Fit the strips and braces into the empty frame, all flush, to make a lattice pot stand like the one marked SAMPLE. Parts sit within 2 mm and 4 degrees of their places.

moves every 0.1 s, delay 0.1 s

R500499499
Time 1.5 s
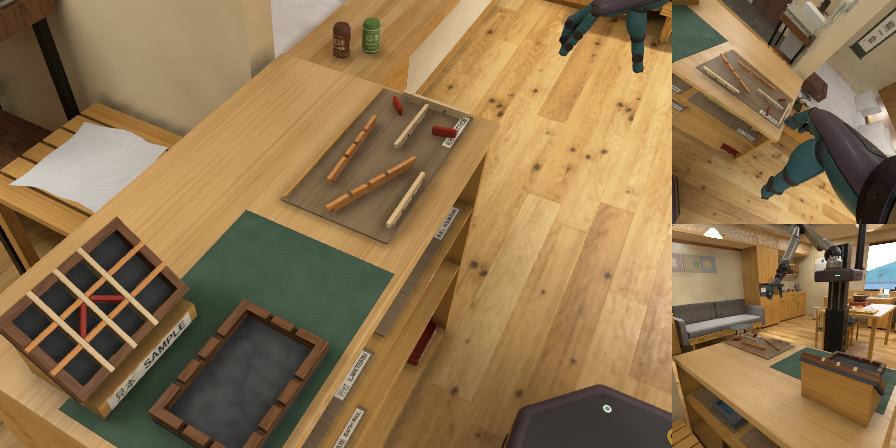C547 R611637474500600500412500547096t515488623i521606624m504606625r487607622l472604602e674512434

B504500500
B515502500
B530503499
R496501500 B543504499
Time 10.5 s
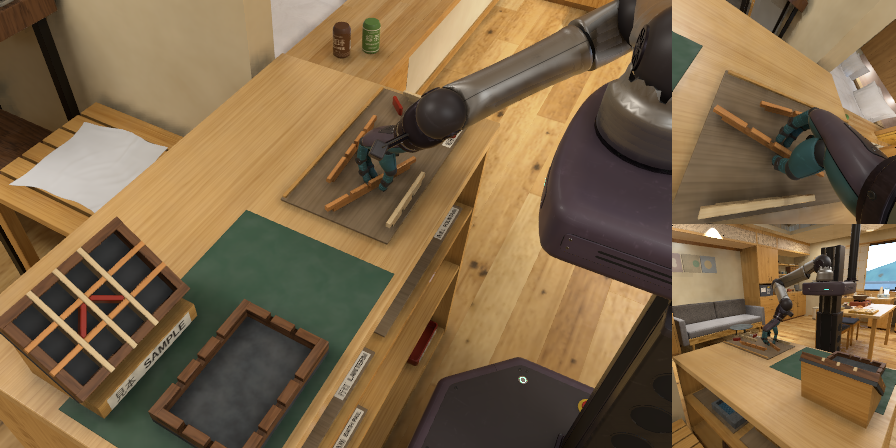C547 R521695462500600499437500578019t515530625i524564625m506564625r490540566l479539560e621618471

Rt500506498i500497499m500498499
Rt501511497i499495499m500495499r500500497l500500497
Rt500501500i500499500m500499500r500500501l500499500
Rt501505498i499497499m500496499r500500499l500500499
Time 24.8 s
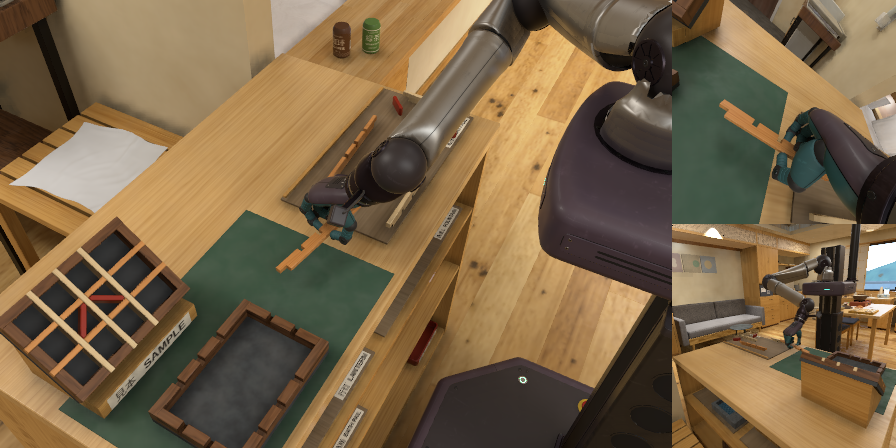C547 R498691424498600501421498562007t517530607i518561608m506544567r490541560l478540554e573613474

R483492458503497506500e466519481
R483495459503497506500
R483498458503497507500e455507476
R483499458504497507500
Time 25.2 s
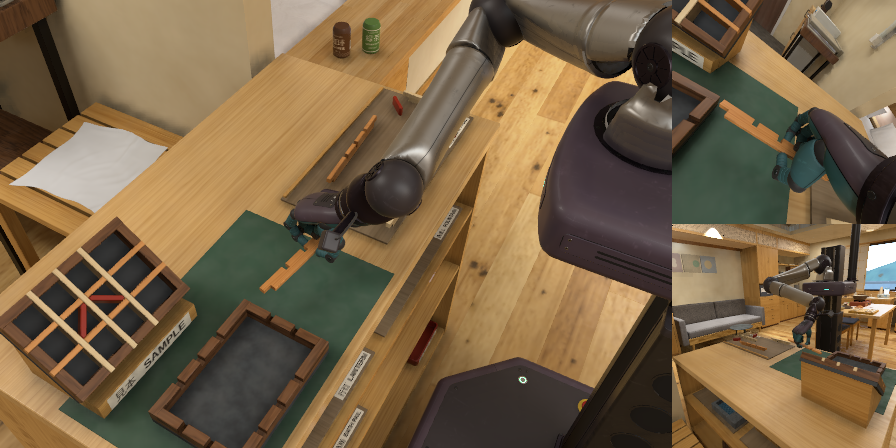C547 R491689410492600505420491559007t517530607i518561608m506544567r490541560l478540554e561618467

R483500457504497507500
R483499457504497506500
R482499456503497506500
R482499456503497506500
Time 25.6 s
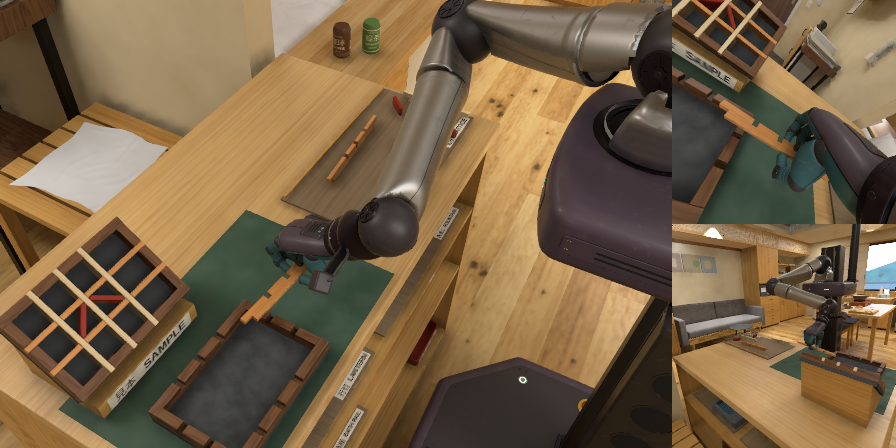C547 R485689397484598509419482555007t517530607i518561608m506544567r490541560l478540554e546620457

R482500457503497507500e469513463
R482500458503497507500
R484500458503497506500
R484500459504497506500e470502460
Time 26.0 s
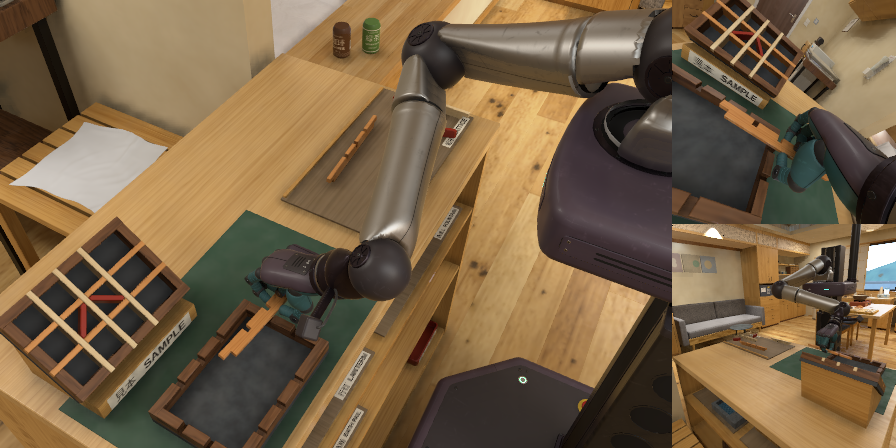C547 R478689383477597512418474552007t517530607i518561608m506544567r490541560l478540554e536624445

R485500461503497506500e469495459
R485500463503497506500
R487500468502498505500
R490500473502498504500
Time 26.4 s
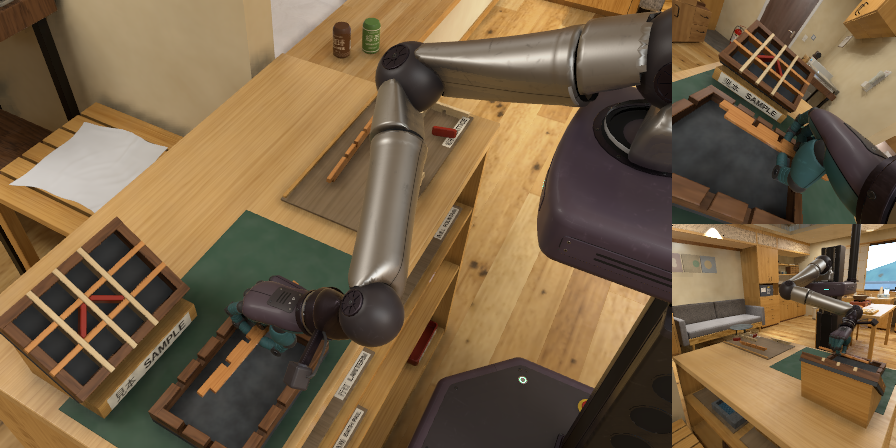C547 R472689370471594515419467548007t517530607i518561608m506544567r490541560l478540554e526623432

R493500480
R495500486501499503500
R497500492
hold
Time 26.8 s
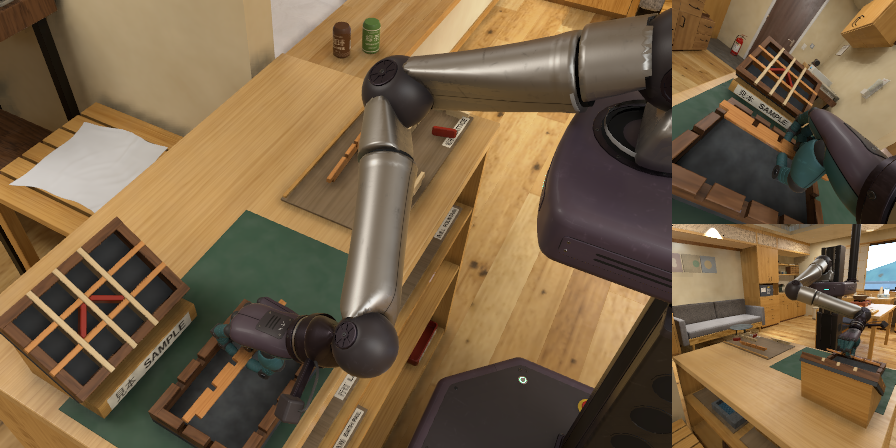C547 R469689363467593516419464546007t517530607i518561608m506544567r490541560l478540554e523623427

hold
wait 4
R502499501
hold
hold
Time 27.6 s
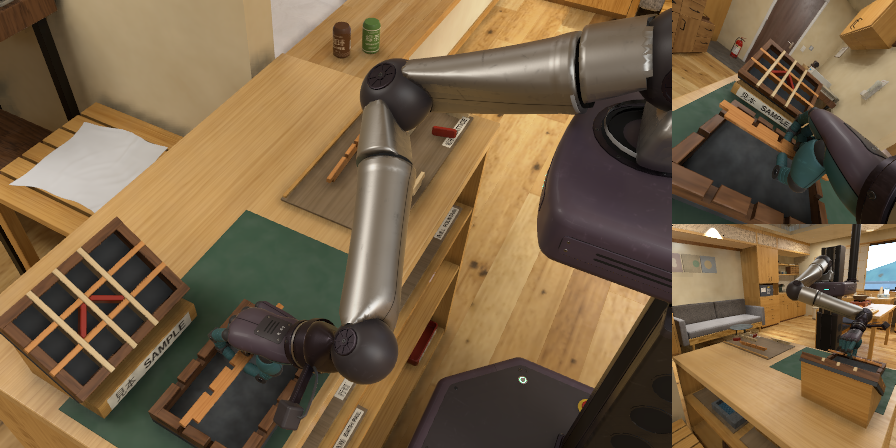C547 R469690363467593516419463546007t517530607i518561608m506544567r490541560l478540554e523623426

hold
R501500501
R501502501500499500500
R500505501
R500507501499498501500
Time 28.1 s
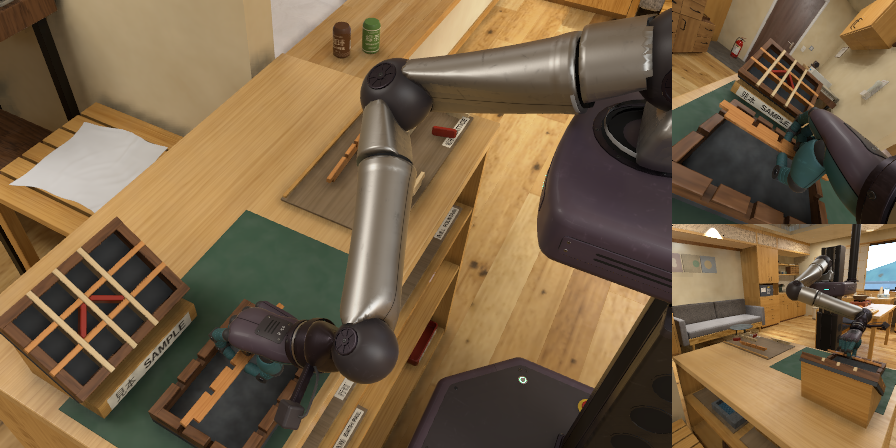C547 R469690363467593516419463546007t517530607i518561608m506544567r490541560l478540554e524623427

R500508500
R500509501499498502500
R501508500
R501505501
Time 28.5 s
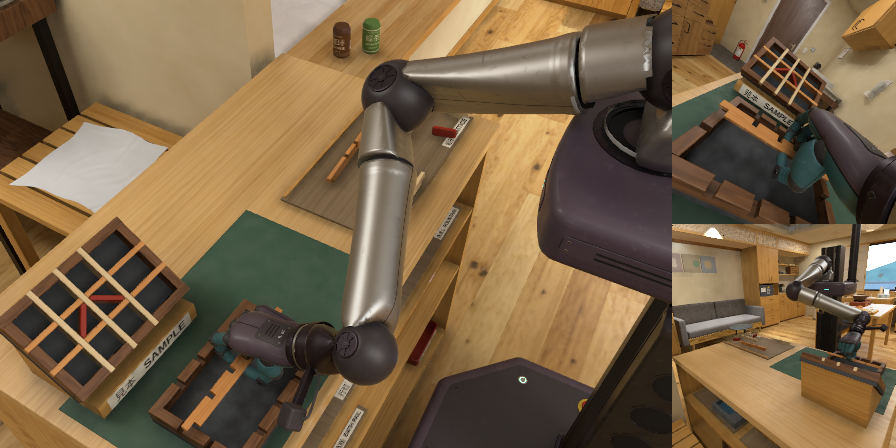C547 R468694363465593515419462544007t517530607i518561608m506544567r490541560l478540554e524624427

R501502500
Re502503501
R501500500
hold
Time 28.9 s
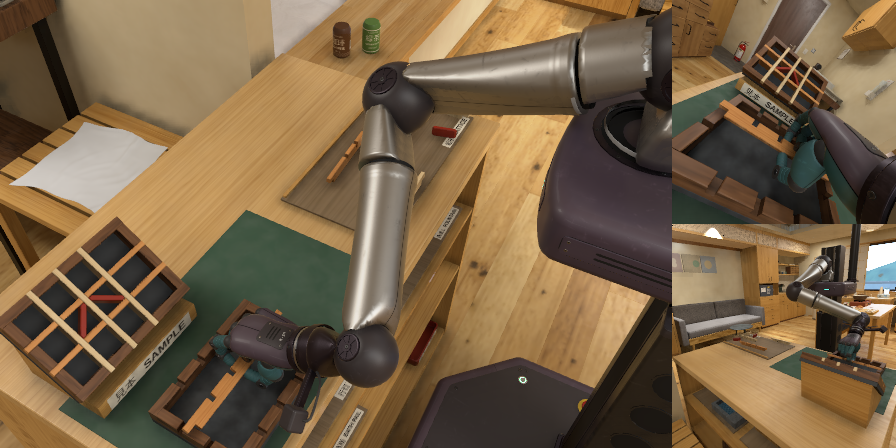C547 R468694363465592514419462544007t517530607i518561608m506544567r490541560l478540554e525625427

hold
hold
hold
hold
R501499500
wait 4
R501500500
hold
hold
R501499500
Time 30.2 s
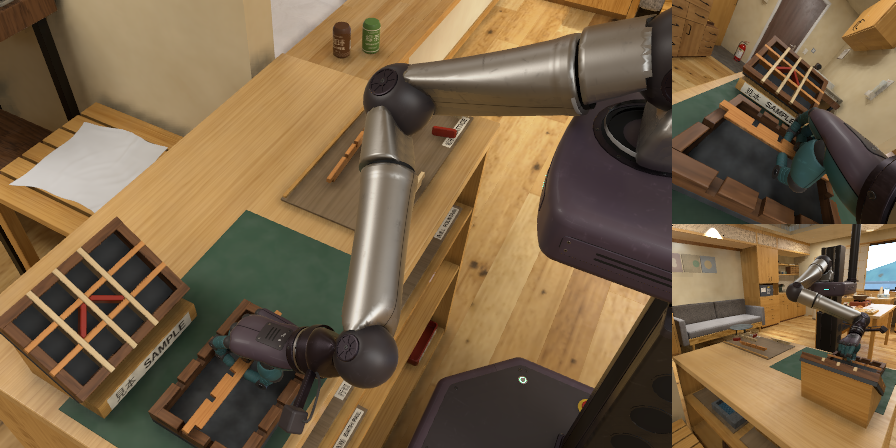C547 R468695363465592514419462544007t517530607i518561608m506544567r490541560l478540554e525625426

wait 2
R501500500
R501501500e496494497
Re494490496
R501501501
Re495492497
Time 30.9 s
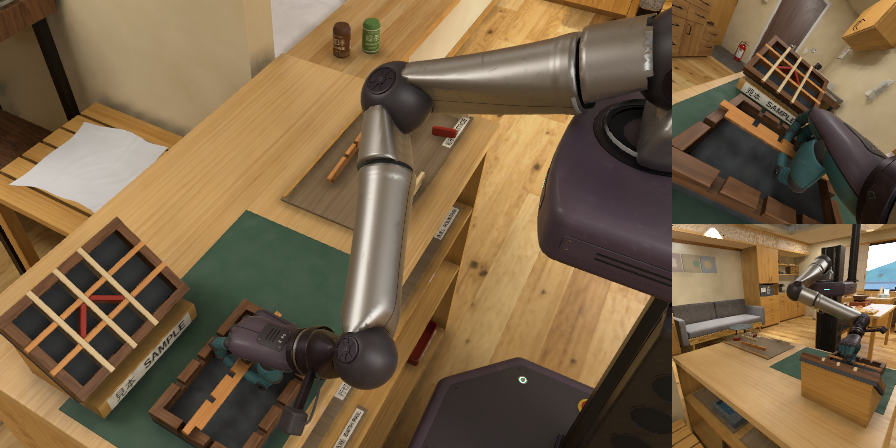C547 R468695363465592514419462544007t517530607i518561608m506544567r490541560l478540554e523623425

hold
hold
R501499500
hold
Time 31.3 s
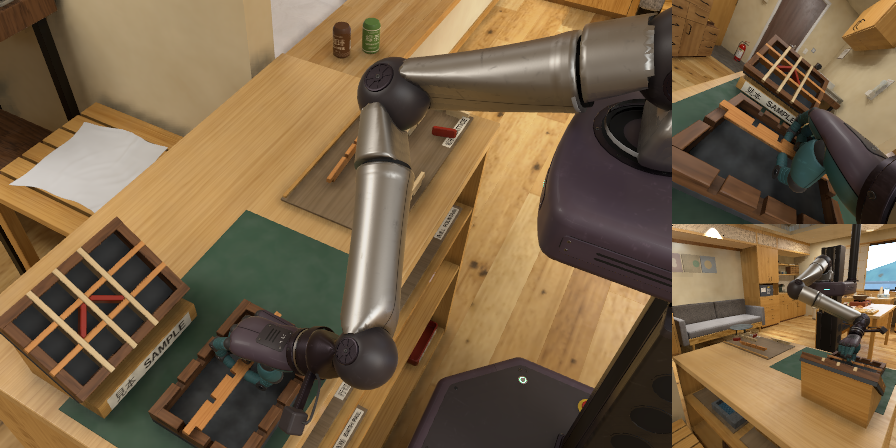C547 R468695363465592514419462544007t517530607i518561608m506544567r490541560l478540554e522622425

hold
Ri500498499
Rt500501500i500499500
Rt500498500i500502500
Rt500497500i500502500
hold
Rt500499500i500501500
Rt499497500i499506500m500500503r500500502l500500502
